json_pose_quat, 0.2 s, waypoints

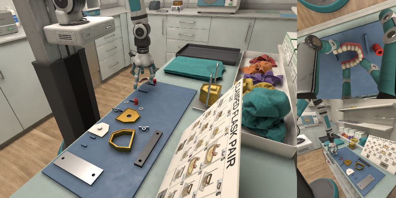R 407 34 66, 0 0 -100, 98 18 0, 56, tips 0 -35 146, 89 -29 145, 22 31 146, -20 28 146, -90 -29 145. Base. Camera 739 -759 496, -31 78 -54, 94 35 -4
{"arm": {"position": [0.407, 0.034, 0.066], "rotation": [0.001, 0.639, 0.769, -0.002], "gripper": 0.056, "thumb": [0.000, -0.035, 0.146], "index": [0.089, -0.029, 0.145], "middle": [0.022, 0.031, 0.146], "ring": [-0.020, 0.028, 0.146], "little": [-0.090, -0.029, 0.145]}, "base": [0.000, 0.000, 0.000]}

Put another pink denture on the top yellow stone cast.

{"arm": {"position": [0.471, 0.029, 0.096], "rotation": [-0.002, 0.526, 0.851, 0.000], "gripper": 0.041, "thumb": [0.000, -0.025, 0.143], "middle": [0.018, 0.025, 0.144], "ring": [-0.017, 0.021, 0.143]}, "base": [0.001, 0.000, 0.000]}
